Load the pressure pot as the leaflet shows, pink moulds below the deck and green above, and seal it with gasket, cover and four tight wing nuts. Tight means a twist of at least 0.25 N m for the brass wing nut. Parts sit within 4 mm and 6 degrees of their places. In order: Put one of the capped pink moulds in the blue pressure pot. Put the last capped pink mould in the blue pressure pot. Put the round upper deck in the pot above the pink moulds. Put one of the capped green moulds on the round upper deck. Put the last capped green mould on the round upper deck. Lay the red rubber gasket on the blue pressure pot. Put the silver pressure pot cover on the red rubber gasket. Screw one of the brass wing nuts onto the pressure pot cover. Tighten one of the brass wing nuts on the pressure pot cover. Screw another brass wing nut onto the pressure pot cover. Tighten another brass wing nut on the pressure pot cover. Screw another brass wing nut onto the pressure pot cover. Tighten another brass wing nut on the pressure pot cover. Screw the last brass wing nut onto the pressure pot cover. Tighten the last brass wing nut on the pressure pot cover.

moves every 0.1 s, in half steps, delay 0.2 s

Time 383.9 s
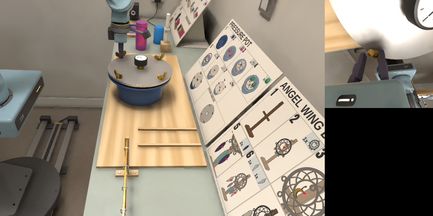C537 R472607466500600499512499401030e408507451

R502474496e485496506
R502480498500492500500e489496505
R500488500500456500500
R498496500500418500500
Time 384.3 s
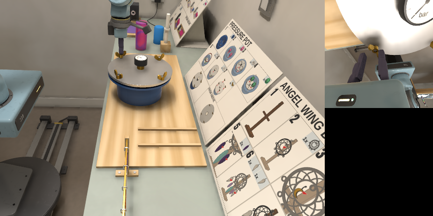C537 R472602465500600500512500401030e405506453

R500500500500398500500
R500502500500396500500
R500502500500396500500
R500500500500396500500
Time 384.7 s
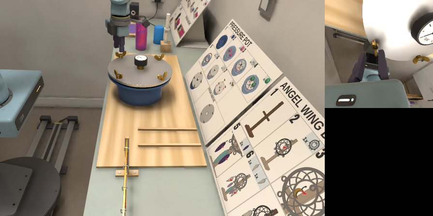C537 R472601465500600500560499420030e406505450

R500500500500398500500
R500500500500396500500
R500500500500396500500
R500500500498394500500
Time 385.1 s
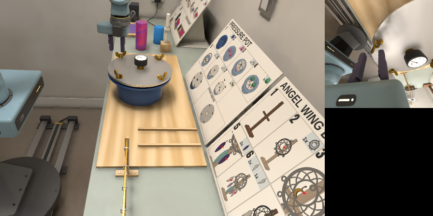C537 R472601465501600500600499494030e407505445

R498500500498396500500
R498500500500396500500
R500500500500398500500
R500500500500398500500
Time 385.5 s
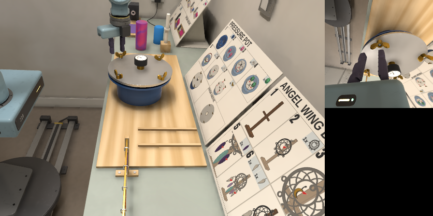C537 R472601465501600500574499567030e409505440

R500500500500396500500e511504471
R500500500498396500500
R500500500498396500500
R500500502500396500500
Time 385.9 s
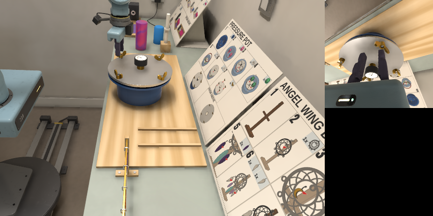C537 R472601465500600501505499600030e411505435

R500500500500394500500
R500500500500394500500
R500500500500398500500
R500500500500396500500
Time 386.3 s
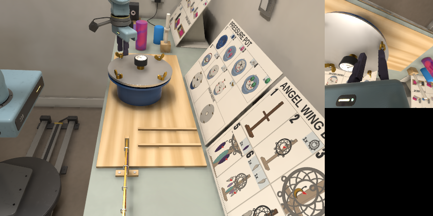C537 R472601465500600500433500574030e413506430

R500500500500396500500
R500500500500396500500e514510467
R500500498500398500500
R500500498500396500500
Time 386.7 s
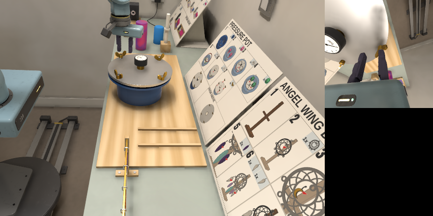C537 R472601465500600500401500514030e415507425

R500500500500396500500
R500502500500396500500
R500500500500396500500
R500500500500396500500
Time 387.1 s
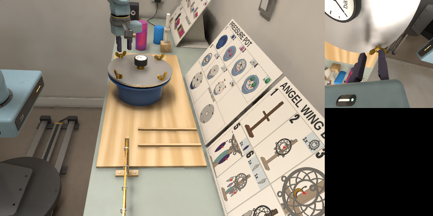C537 R472601465500600500426500433030e418510419

R502500500500396502500e523524460
R500502500500406502500
R502508498502440500500
R500514502500478500500
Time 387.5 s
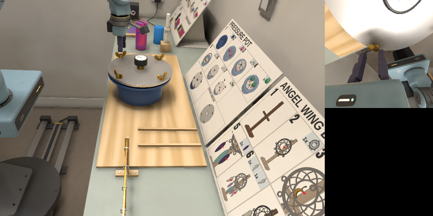C537 R472601465500600499494499400030e422513412

R500524502
R500528502
R500520502
R500510502
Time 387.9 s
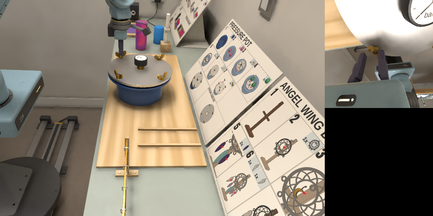C537 R472605465500600499512499401030e425516410

R500504502
hold
hold
R500500500502500500470
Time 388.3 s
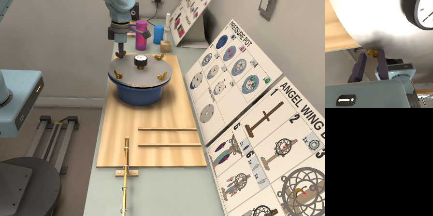C537 R472607466500600499512499401030e426517410

hold
R500500500500500500500
hold
hold
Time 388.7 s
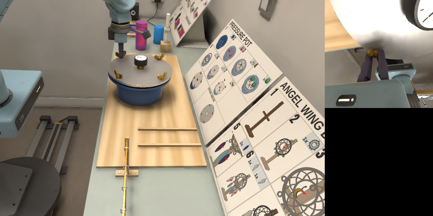C537 R472607466500600500512500401015e426517410

hold
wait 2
R500500500500508500500
R498500500500518500500
R498500500500526500500
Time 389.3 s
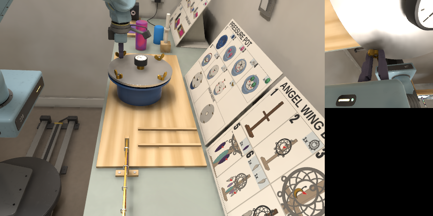C537 R472607466500600500512500401014e426517410

R498500500500534500500
R496500502500538500500
R496500502500538500500
R496500502500536500500
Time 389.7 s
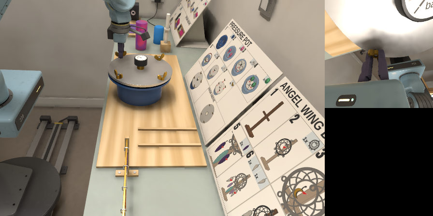C537 R472607466500600500497500400014e425516411

R496500502500538500500
R496500502500538500500
R496500502500538500500
R496500504500536500500
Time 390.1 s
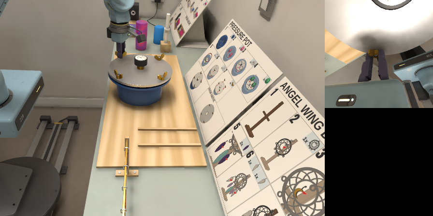C537 R471607466500600500465500406014e424515414

R498500504500536500500
R498500504500538500500e499496506
R498500504500538500500
R498500504500538500500
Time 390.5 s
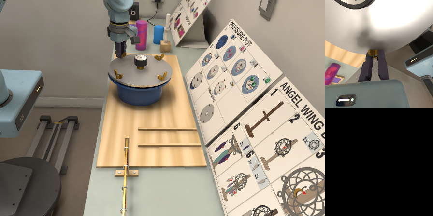C537 R471607466500600500441500420014e422513416

R498500504500538500500
R500500504500536500500
R500500504500536500500
R500500504500538500500
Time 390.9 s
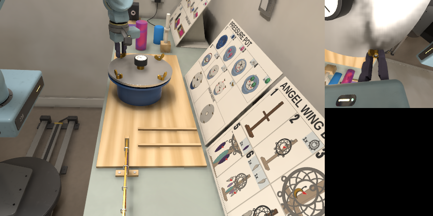C537 R470607466500600500420500440013e421512418

R500500504500538500500
R500500504500538500500
R500500504500536500500
R500500504500536500500
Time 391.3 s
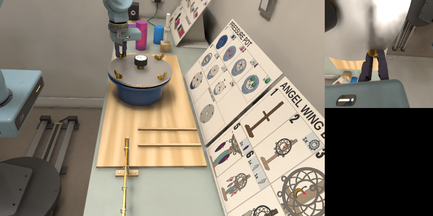C537 R470607466500600500406500465013e420511420

R502500504500538500500
R502500504500538500500
R502500504500538500500
R502500504500538500500
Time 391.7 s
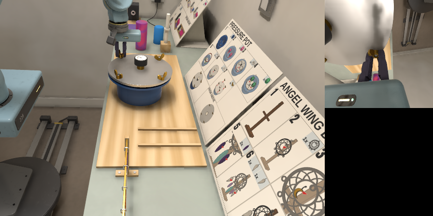C537 R470607467500600500400500493013e419510423

R502500504500536500500
R503500506500536500500
R503500506500538500500
R504500504500538500500
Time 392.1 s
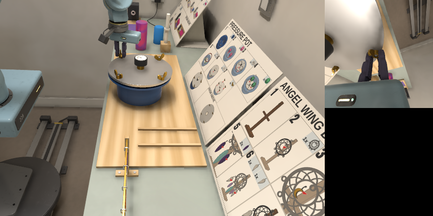C537 R470607467500600500402500518013e418509426

R504500504500536500500
R504502504500538498500
R504500504502538498500
R504500504502538500500
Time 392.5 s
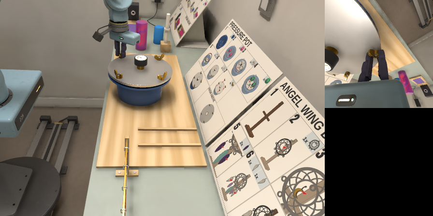C537 R470607468499600500412500548013e417509428

R504500504500536500500
R504500504500536500500
R504500504500538500500
R506500505500538500500
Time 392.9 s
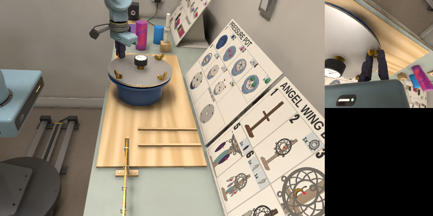C537 R470607468500600500429500570014e416508430

R506500505500538500500
R506500503500536498500
R506500503500536498500
R506500503500538500500e500502502
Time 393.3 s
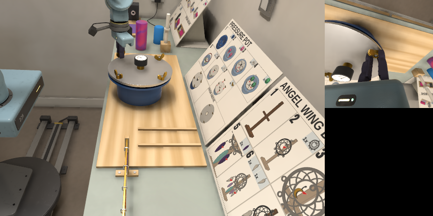C537 R470607469500600500449500586014e416508433

R506500503500536500500
R506500503500530498500
R504500500500522498500
R504500500
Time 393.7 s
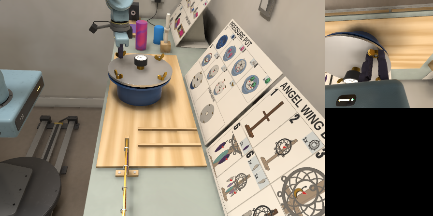C537 R471607469500600500478500598014e415508434

hold
R504500500500500500500
hold
hold
R504500500500508498500
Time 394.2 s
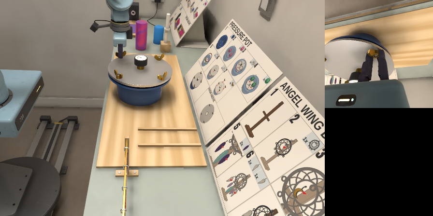C537 R471607469500600500488500599014e415508435

R504500500500516498500
R506500501500526500500
R506500501500532500500
R506500501500536498500
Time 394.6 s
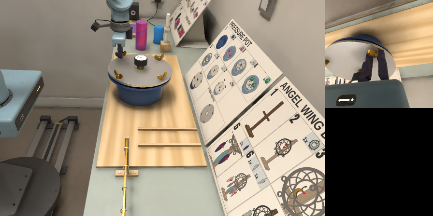C537 R471607469500600500494500600014e415508435

R506500501500538498500
R506500499500538500500
R506500499500538500500
R506500499500538498500
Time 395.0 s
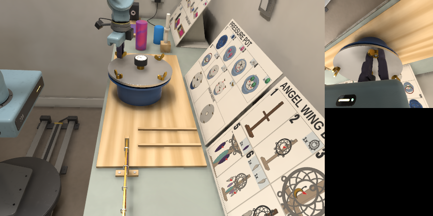C537 R472607469500600500524500597014e414508438

R506500499500538498500
R506500499500536500500
R504500498500536500500
R504498498500538498500
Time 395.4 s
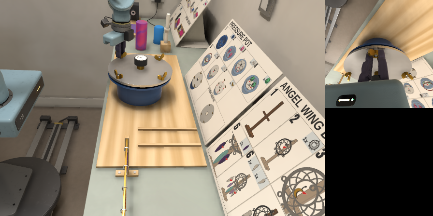C537 R472607469500600500548500588014e414508440

R504498496500538498500
R504500496500536500500
R502500496500538500500
R502500496500538500500
